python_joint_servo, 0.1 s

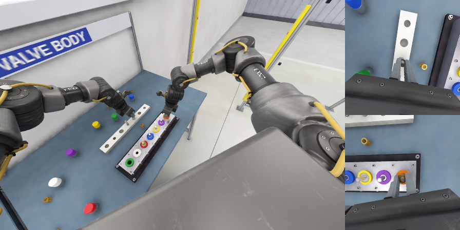R joints 91 32 -115 105 -52 -12 -66, 535 -184 72, 19 19 -96, 71 -71 0, 16. L joints 91 1 -123 66 -43 11 -78, 631 14 64, 14 -24 -96, -86 -50 0, 10. Torso joints 827. Base. Camera 118 -32 655, 54 -26 -80, -43 -90 0
right.servo_j([1.587, 0.560, -2.009, 1.825, -0.899, -0.208, -1.151])
right.gripper.move(0.016)
left.servo_j([1.595, 0.019, -2.155, 1.158, -0.755, 0.192, -1.354])
left.gripper.move(0.010)
torso.move(0.827)
base.move(0.000, 0.000, 0.000)

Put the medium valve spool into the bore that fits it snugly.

right.gripper.move(0.032)
left.servo_j([1.595, 0.019, -2.155, 1.159, -0.755, 0.193, -1.354])
left.gripper.move(0.000)
